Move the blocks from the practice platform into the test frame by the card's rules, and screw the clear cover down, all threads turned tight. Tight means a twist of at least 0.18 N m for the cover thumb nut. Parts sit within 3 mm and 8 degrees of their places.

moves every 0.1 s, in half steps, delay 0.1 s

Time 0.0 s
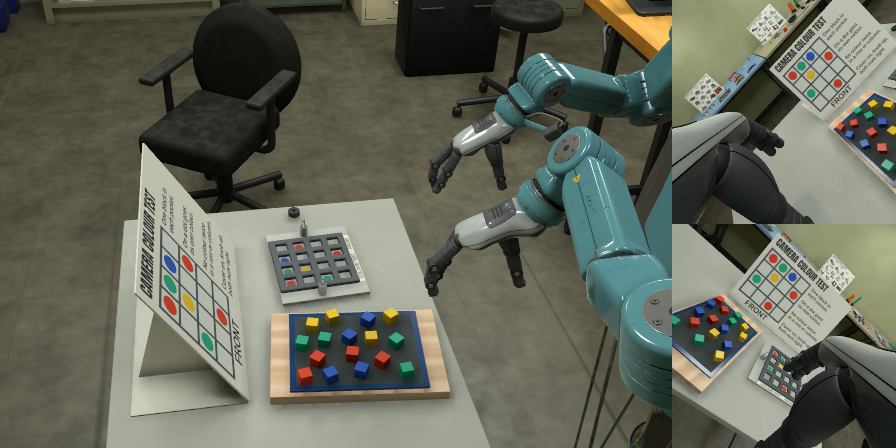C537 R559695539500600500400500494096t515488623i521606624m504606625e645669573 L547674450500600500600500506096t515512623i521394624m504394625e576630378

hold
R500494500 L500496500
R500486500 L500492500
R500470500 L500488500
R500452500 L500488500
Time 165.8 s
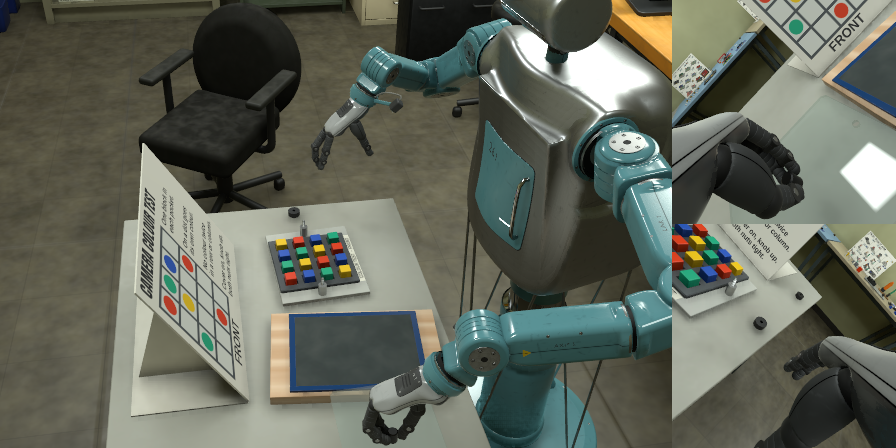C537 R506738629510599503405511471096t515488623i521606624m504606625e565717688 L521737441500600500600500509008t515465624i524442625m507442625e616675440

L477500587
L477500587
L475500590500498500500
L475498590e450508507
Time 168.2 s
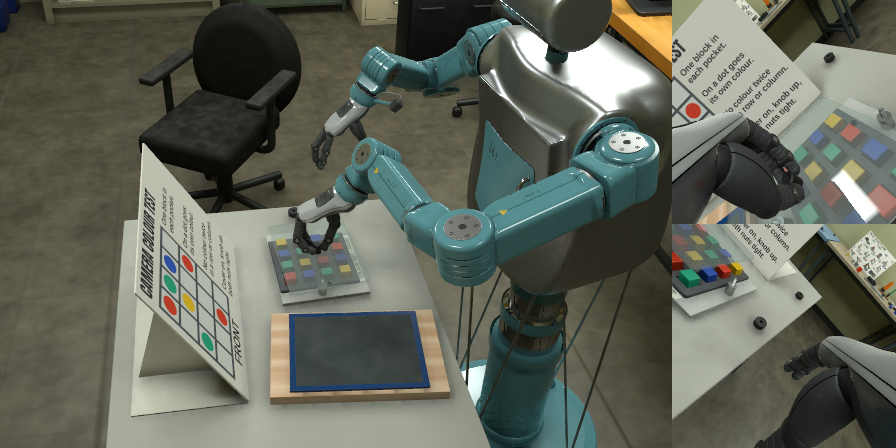C537 R506738629510599503405511471096t515488623i521606624m504606625e564717688 L491737550500600500599500513008t516465624i524442625m506443625e548688487

L490500534
L494498521
L498498511
hold
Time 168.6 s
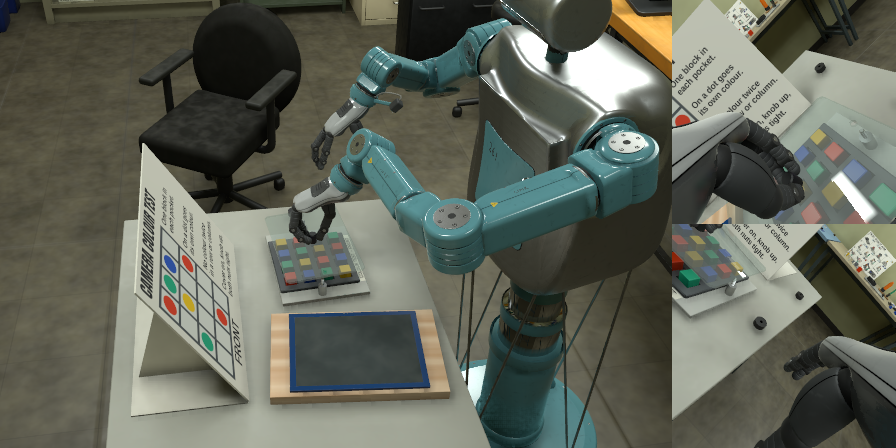C537 R506738629510599503405511471096t515488623i521606624m504606625e565717688 L490737556500600500599500513008t516465624i524442625m506443625e546688492

hold
hold
L500504500500504502500
L502508500503510504500e504498487
L502510500
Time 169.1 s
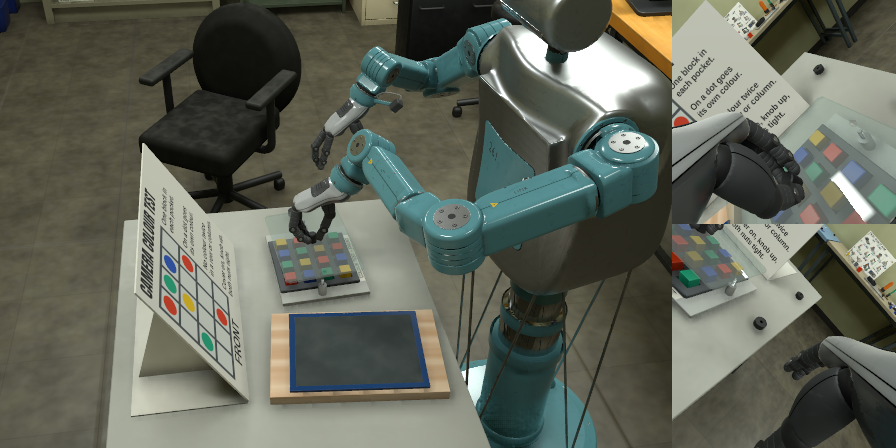C537 R506738629510599503405511471096t515488623i521606624m504606625e565717688 L490738556499600501600501510008t516465624i524442625m506443625e547688491

L500510500
L500512500
L500512500
L500510498
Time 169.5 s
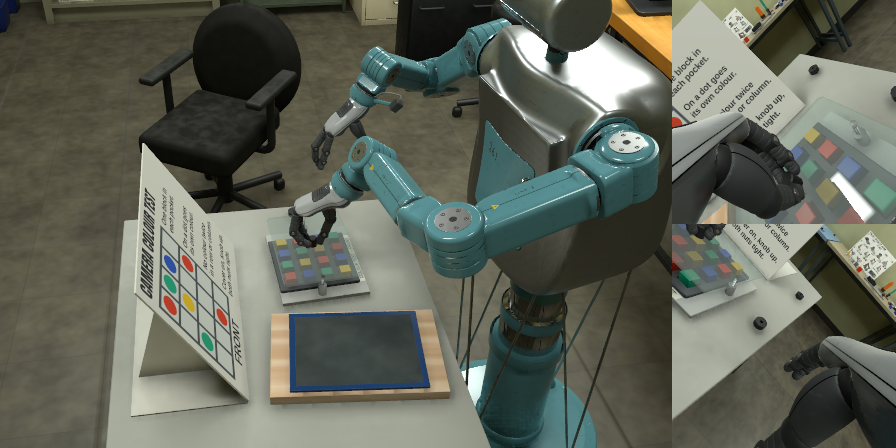C537 R506738629510599503405511471096t515488623i521606624m504606625e565717688 L490740556498600501600502509008t516465624i524442625m506443625e547689490

L500510500
L500510500
L500510500
L500510500
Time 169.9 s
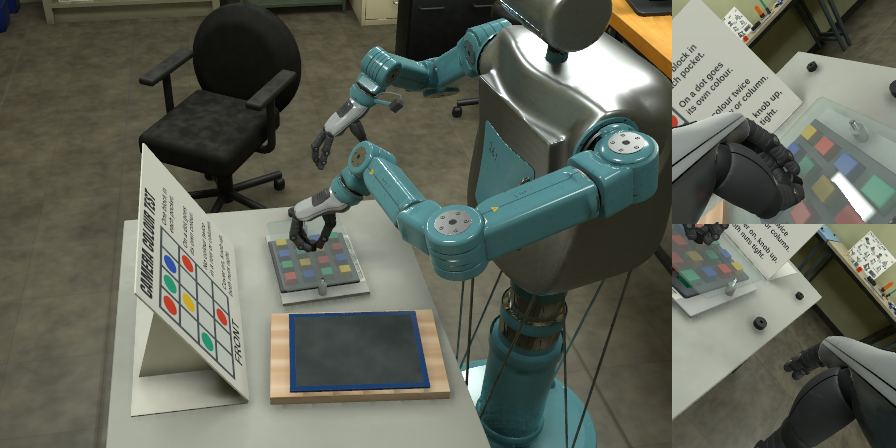C537 R506738629510599503405511471096t515488623i521606624m504606625e565717688 L490743556498600501600502509008t516465624i524442625m506443625e547690491

L500510500
L500508500
hold
hold
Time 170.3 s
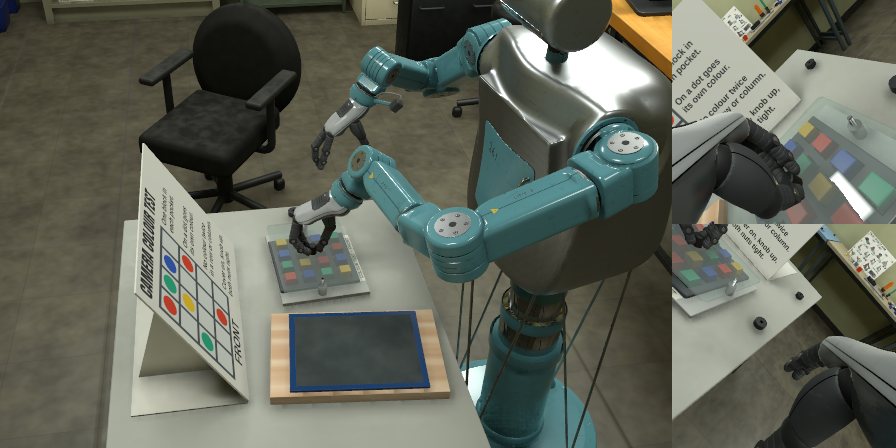C537 R506738629510599503405511471096t515488623i523605624m505606625e565717688 L490744555498600501600502509008t516465624i524443625m506443625e548691491

hold
hold
Ri501500500m501500500
Ri502500500
Ri502500500m502500500
Lt500491497m500505498
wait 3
R491494495t500502501i500495501m500498500 Lt500493498m500504498
R480490489t500507501i500489501m500492500 Lt500497499i500502499m500501499
R457490477t500512501i501486501m500488500 Lt500501500i500499500m500499500
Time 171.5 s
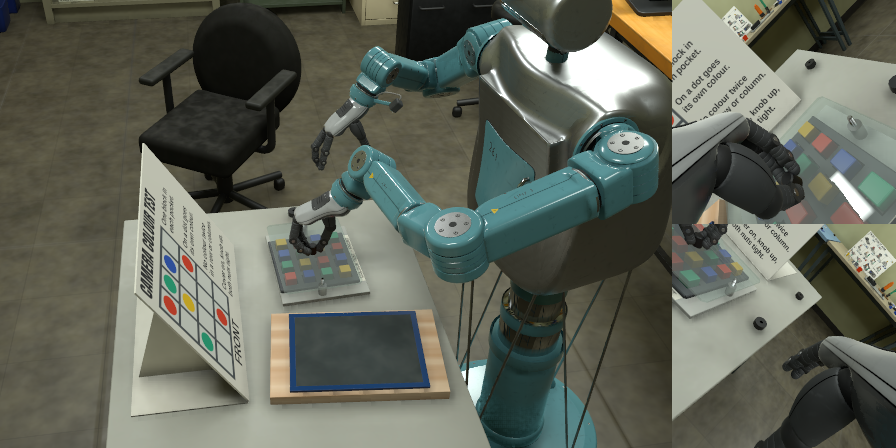C537 R505737628510599503405511470096t515489623i523602625m506605625e561716687 L490744555498600501600502509008t516466624i524443625m506443625e548691491

R435494467t500513501i501488500m500488500 Lt500501500m500499500
R416496458498502502500i500489500m500488500 Lt500502500i500498500m500498500
R406498449499502504500i500489500m500488500 L500498500t500502500i500498500m500498500
R401498446499502506500t500503498i500489500m500488500 L500488500t500505500i500493500m500493500
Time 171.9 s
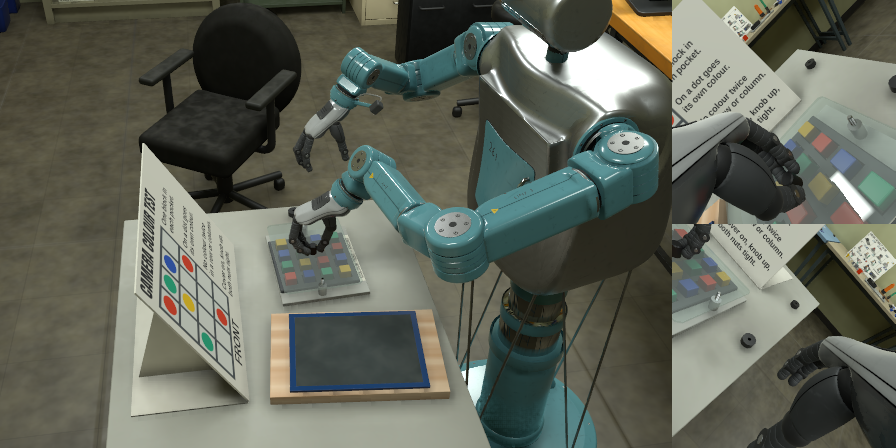C537 R491736621510599503405510471068t515504626i524585626m506589625e545717678 L490744555498600501600502509012t515468624i524441625m506441625e548691491

R401500446499502506500t500508499i500489500m500488500 L502476498t500511500i500488500m500488500
R401500446497502507500t500510500i500495500m500490500 L507462481500504500500t500509500
R401500446497502507500t500512500i500496500m500495500 L513452459500508500500
R401500446497502507500t500502500m501500500 L525458431500518500500e531468420
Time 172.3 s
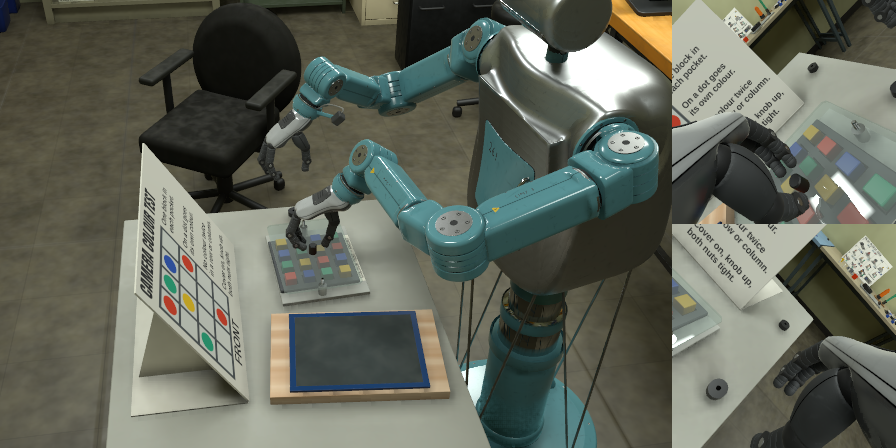C537 R469736609507600502404507473047t515512624i524574626m506575625e531718662 L491738553498600501600502507033t515477624i524429625m506429625e549688485

R401500446499502506500t500507499i499494499m500495499 L533472409500528498500m500499501
R399500446499502508500t500501500i500499500m500498500 L537480398500532498500t500501501
R401502446497502509500t500505500i500501500 L537482396500534498500i500499500
R406504449497502507500t500506500i500499500m500498500 L537482396498534498500
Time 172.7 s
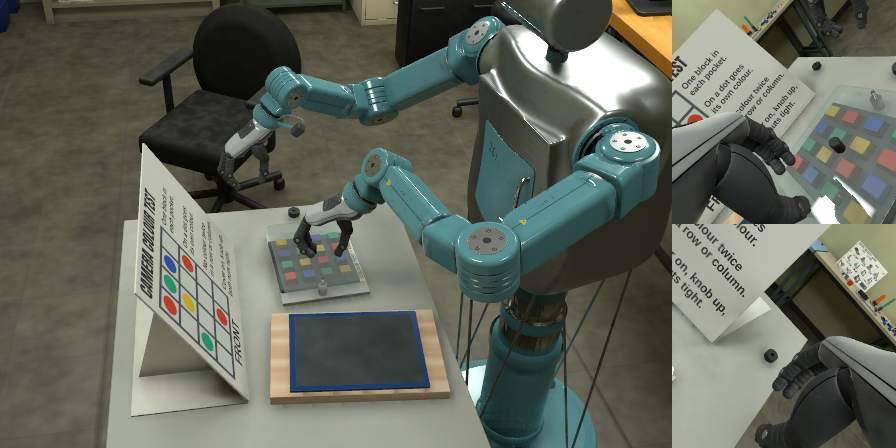C537 R448736598504600501404504474039t515518624i524571625m506572625e520713646 L498732534499600501599501487036t515479624i524428625m506428626e562683464

R413510452499502506500t501515497i499494498m500493498 L537482398498532498500e586470420
R433524463t500502500i500500499m500499500 L535484400500532498500e586470432
R457536477t499497501i501504501m500503501 L533486407500530498500e582476445
R480536489i501505501m500505501 L529488422500522498500
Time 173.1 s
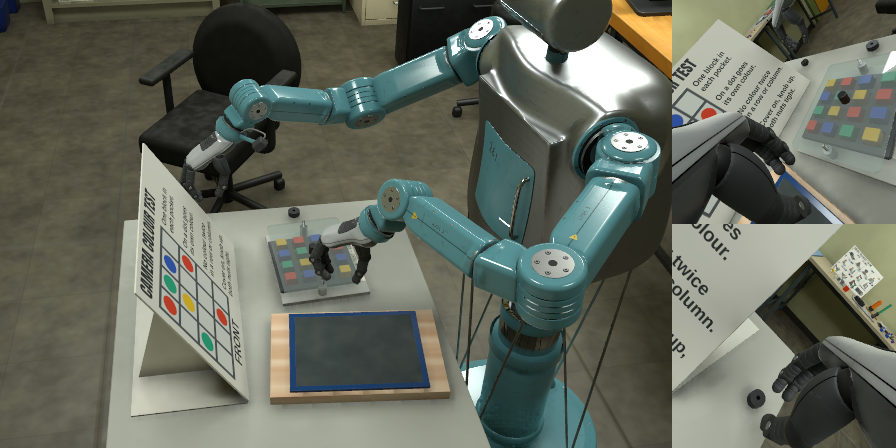C537 R432739589502600501403502475028t516526623i523569624m506569625e514706633 L505729512499600500593501464037t515479625i524427625m506428626e580678449

R493528497 L522490439500516498500
R500518500 L515492459
Rt500499500 L508496474500504500500
L504498487
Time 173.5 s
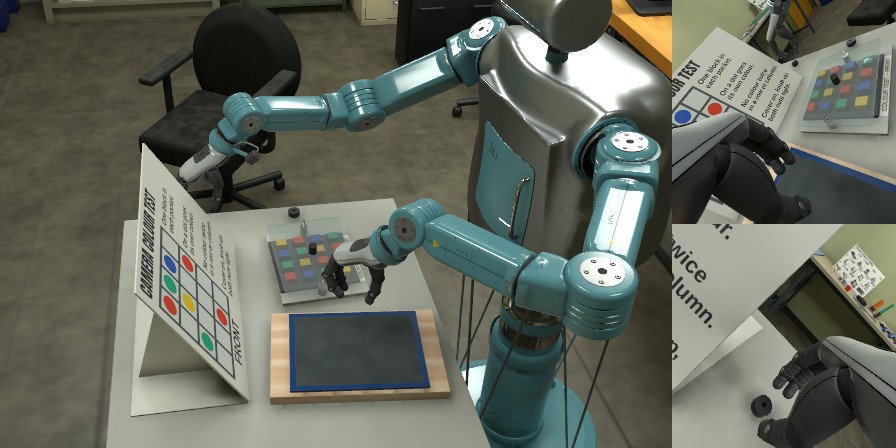C537 R430744588501600501403501475036t515522625i524573625m506573625e515707632 L510727501500600500589500455037t515479625i524427625m506428626e589676445

hold
hold
hold
R489512498
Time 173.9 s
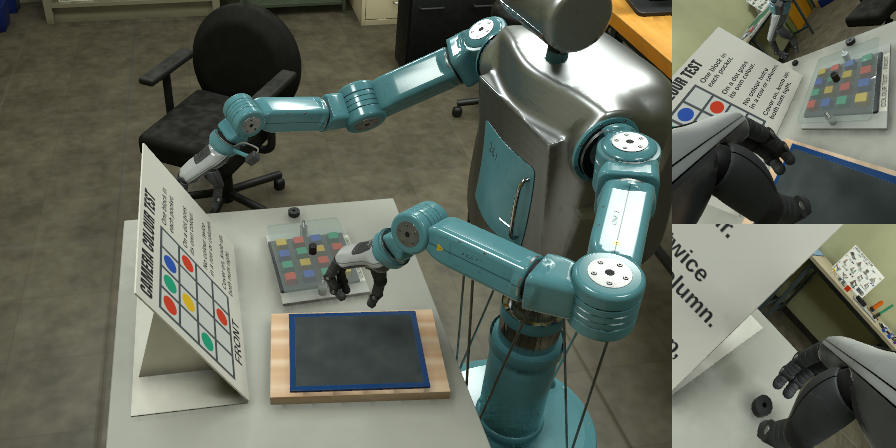C537 R430744588500600501403501475036t515521625i524573625m506573625e515707632 L510727500500600500589500454037t515479625i524427625m506428626e589676445

R481526495
R483534495
R491536497
R498530500
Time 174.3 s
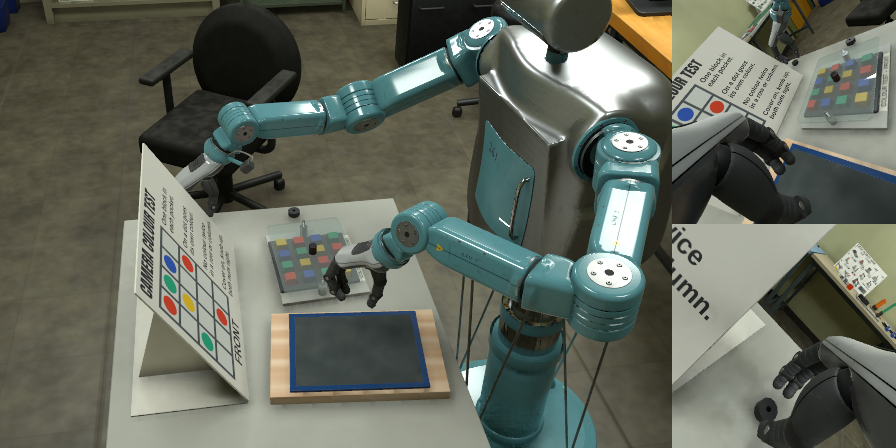C537 R427750588501600500403501475036t515521625i524573625m506573625e514706628 L510727500500600500589500454037t515479625i524427625m506428626e589676445

R500524500
R500514498
hold
hold
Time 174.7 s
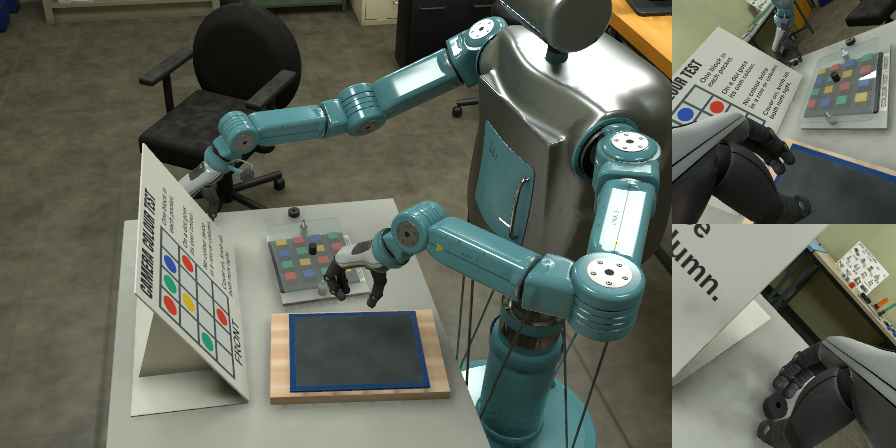C537 R427753587501600501403501475036t515521625i524573625m506573625e514707628 L510727500500600500589500454037t515479625i524427625m506428626e589676445

hold
Rt500506500i500496500m500495500
hold
Rt500506500i500496500m500495500
Rt500505500i500496500m500495500
Rt500505500i500496500m500495500
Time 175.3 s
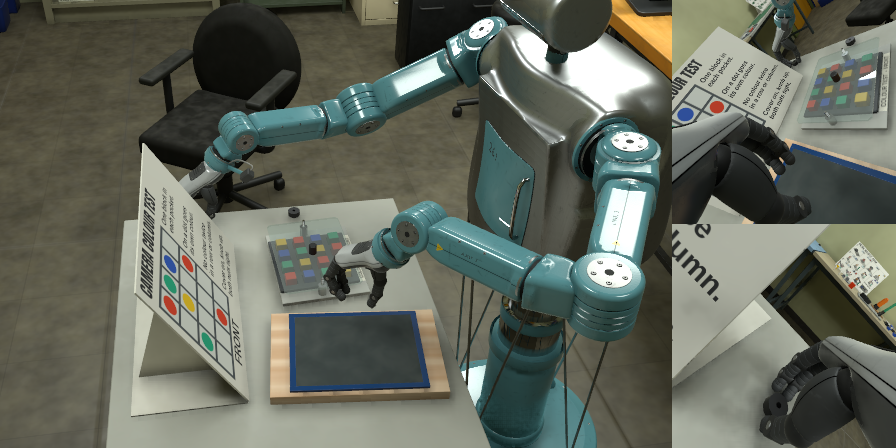C537 R427753587500600501403501475025t515527625i524568625m506567625e514707628 L510727500500600500589500454037t515479625i524427625m506428626e589676445

Rt500505500i500496500m500495500
Rt500500499i500496500m500500499
Rt500499499i500496500m500500499
Rt500504499i499500500m500498499
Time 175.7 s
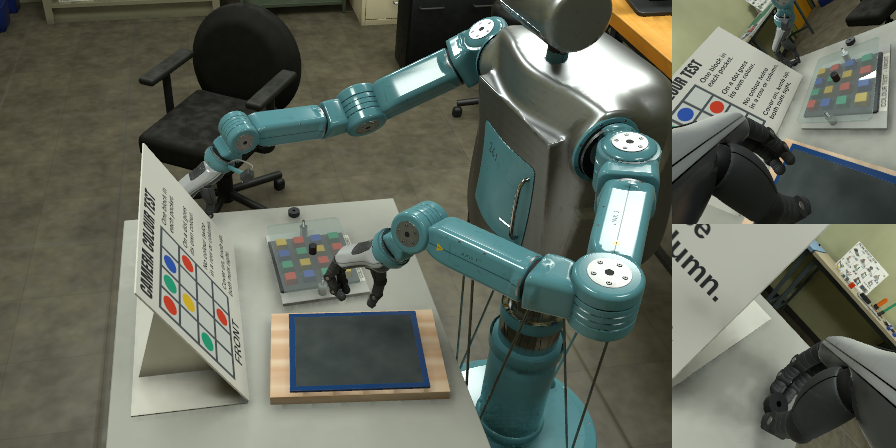C537 R427753588500600501403501475021t515529625i524564625m506565625e514707628 L510727500500600500589500454037t515479625i524427625m506428626e589676445

Rt501510498i499499499m500495499
hold
Rt501509498i500497499m500495499
Rt500509498i500496499m500494498
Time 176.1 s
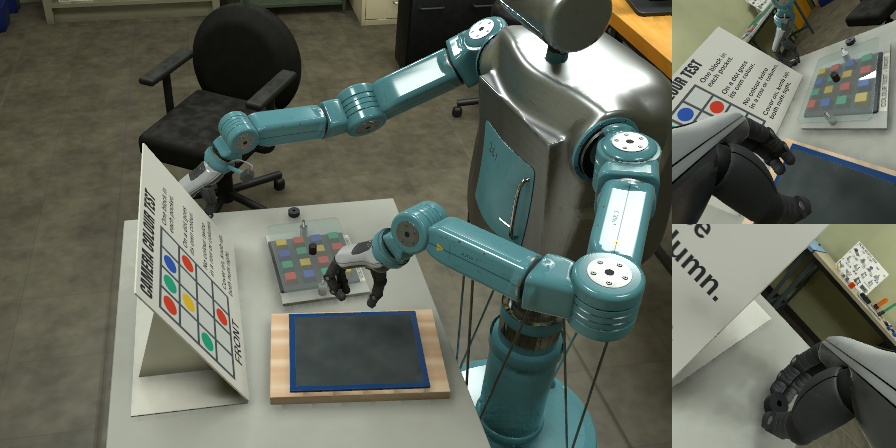C537 R427753588500600501403501475019t515531624i524564625m506565625e514707628 L510727500500600500589500454037t515479625i524427625m506428626e589676445

hold
R500494500
R500482500
R500460500
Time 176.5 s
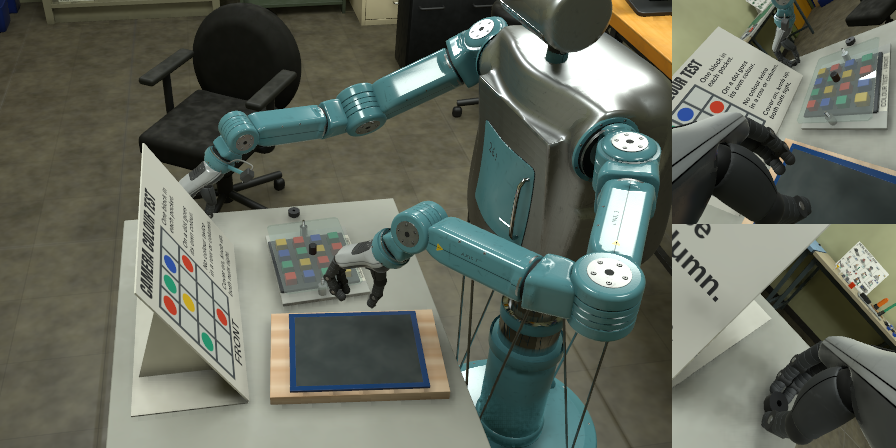C537 R427752587500600501403501475018t515531624i524564625m507564625e514707628 L510727500500600500589500454037t515479625i524427625m506428626e589676445

R500436500
R519430495t500510497
R554442483500502500500
R584468471t501511497i499496499m499493497
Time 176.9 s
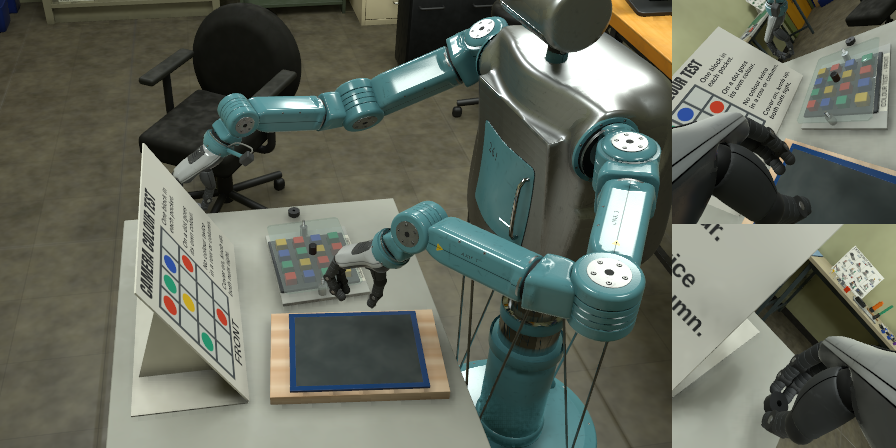C537 R430740587500600500403500475018t515531624i524564625m507564626e514707631 L510727500500600500589500454037t515479625i524427625m506428626e589676445

R599486462t501512497i499495499
R601498452m500492497
R599502440500502498500
R593502429
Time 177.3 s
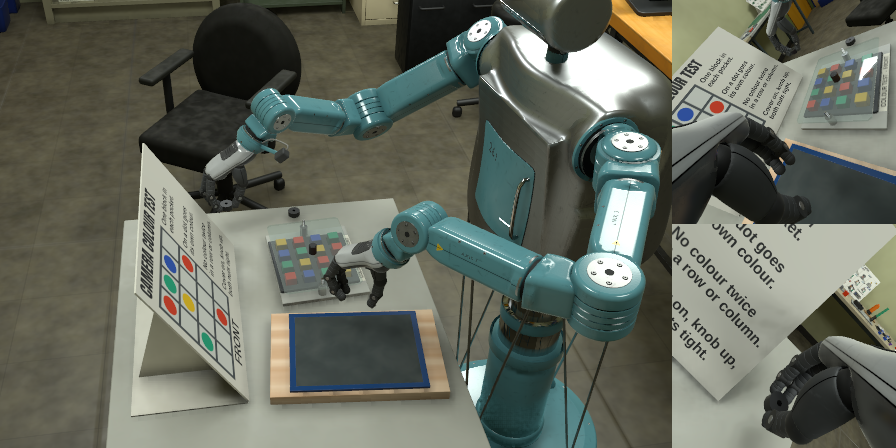C537 R450737578499600500403500476018t515531624i524564625m506564625e521716633 L510727500500600500589500454037t515479625i524427625m506428626e589676445

R586502424
R584502421500500498500e515516457
R581500417e507504458
R579500415e493486463
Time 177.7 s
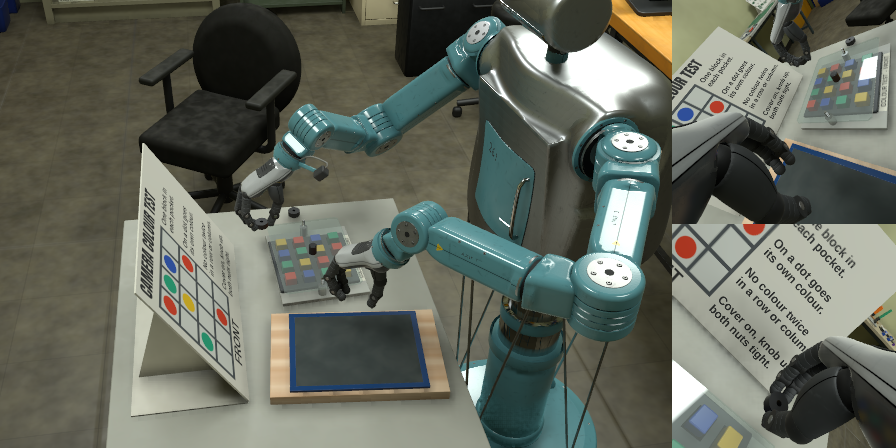C537 R468737562500600500403500477018t515531624i524563625m507564625e524720625 L510727500500600500589500454037t515479625i524427625m506428626e589676445

R576500414500502500500e483474462
R573502418e488476455
R569500421e504488442
R563502430e516498440
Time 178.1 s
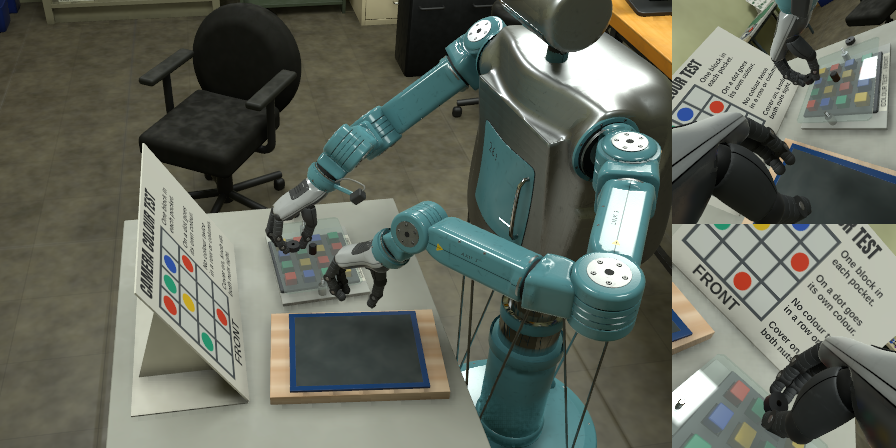C537 R484737544499600500402500478018t515531624i524563625m507564625e522716615 L510727500500600500589500454037t515479625i524427625m506428626e589676445

R553504442e517502448
R536510461500500498500
R519514478
R507514491
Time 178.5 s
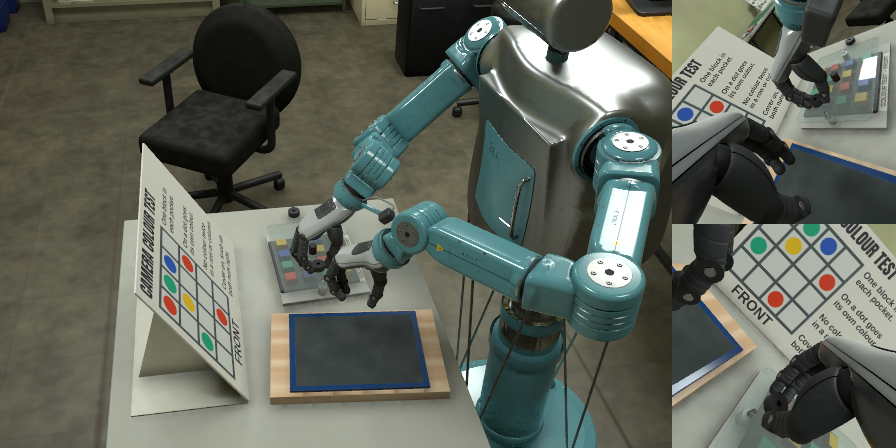C537 R494738533500600500402500478018t515531624i524563625m507564625e525717607 L510727500500600500589500454037t515479625i524427625m506428626e589676445

hold
hold
hold
R502502500498500500500
R504504499496500503500
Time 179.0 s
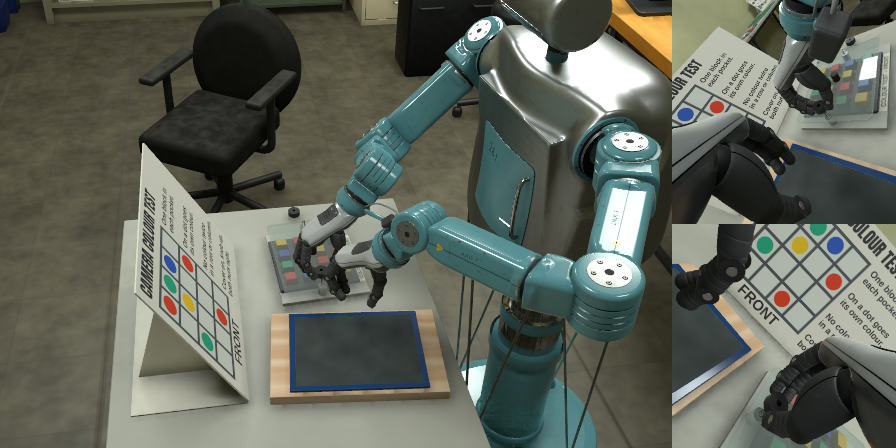C537 R495740533500600500402500478018t515531624i524563625m507564625e526717607 L510727500500600500589500454037t515479625i524427625m506428626e589676445

R506508501496500503500
R502510502
R500512500
R500512500
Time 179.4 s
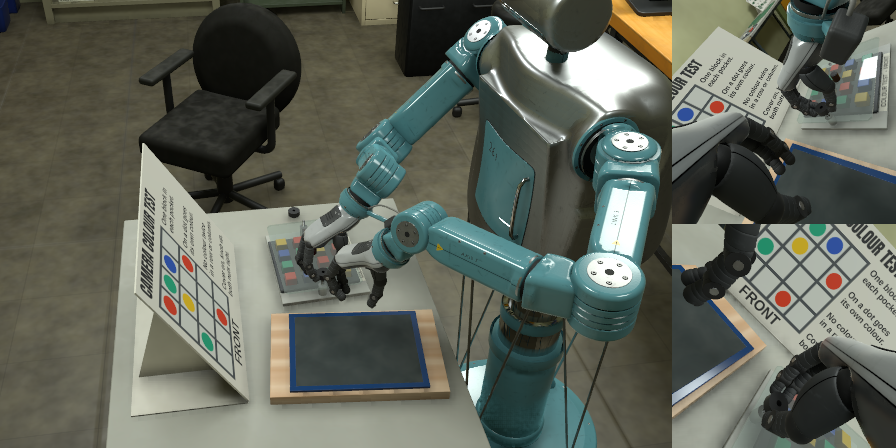C537 R495741533499600498403499478018t515531624i524563625m507564625e527719608 L510727500500600500589500454037t515479625i524427625m506428626e589676445

R500510500
R500508500
R500506500
R500504500
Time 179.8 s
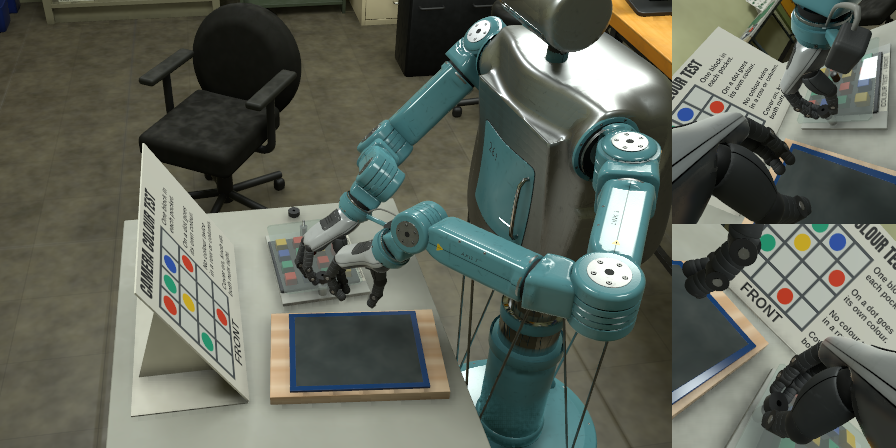C537 R495743533499600498402499478018t515531624i524563625m507564625e527719609 L510727500500600500589500454037t515479625i524427625m506428626e589676445

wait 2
Rt500506499i500498500m499496499
Rt500499500i500499500m500499500
Ri500501500m500501500
Rt500499500i500502500m501502500
Rt500498500i500503500m500502500
Rt500497500i500503500m500503500
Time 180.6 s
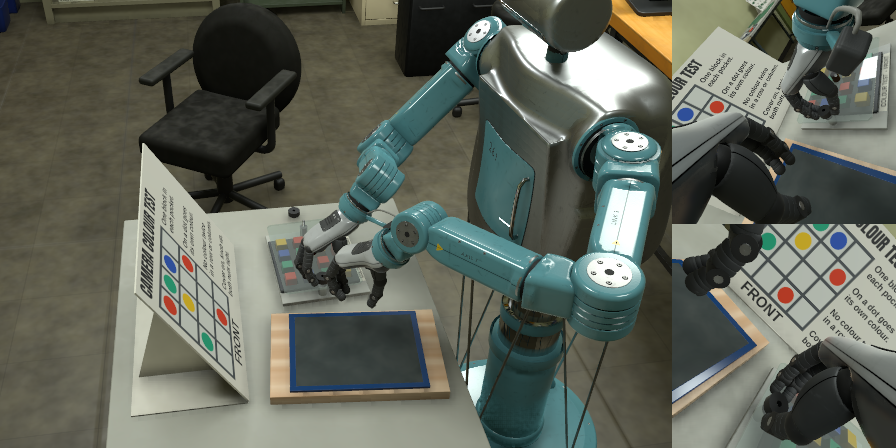C537 R495744533499600498402499478022t515529625i524566626m507566626e527719609 L510727500500600500589500454037t515479625i524427625m506428626e589676445

Rt500492500i500507500m500508500
Rm500506500
Rm500503500
hold
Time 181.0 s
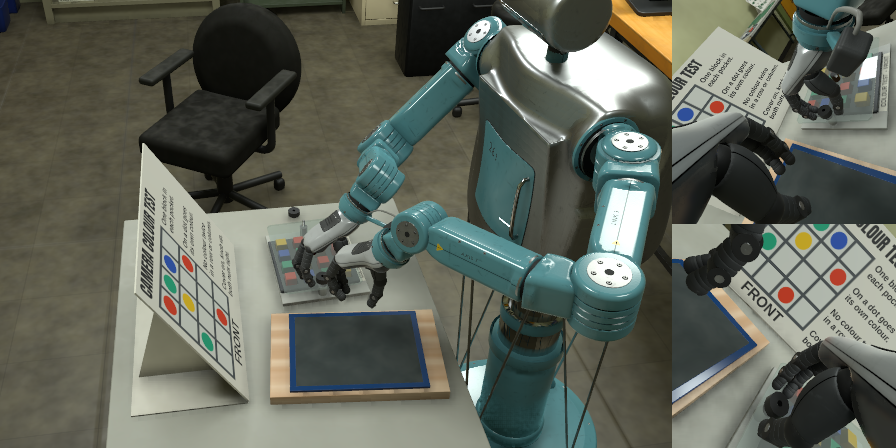C537 R495744533499600498402499478037t515521625i524573626m507573626e527719609 L510727500500600500589500454037t515479625i524427625m506428626e589676445

Ri499500500
hold
R500494500
R500484500
R498472511500498500500
R493462528500494500500
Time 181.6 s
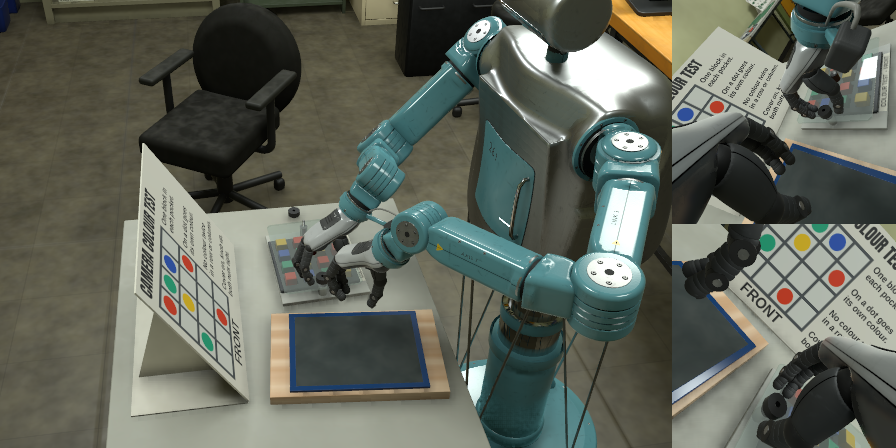C537 R495742533499600498403499478037t515521625i523572626m507573626e526719609 L510727500500600500589500454037t515479625i524427625m506428626e589676445

R487466545500484500500e470486552
R485480555500472500500e463480578
R484494560502466500500e471484588
R486498557502464500500 L500500500
